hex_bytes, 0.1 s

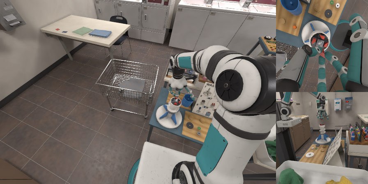R 269 593 447, 22 96 -15, -79 9 -60, 11, tips 0 -12 146, 93 -30 143, 8 11 147, -9 12 147, -94 -30 143. Base. Camera 1644, 0 79 62, 100 0 0

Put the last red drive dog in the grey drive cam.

7B281E87C80D8196E2FFF800800800800800800800800800800800800800800800800800800
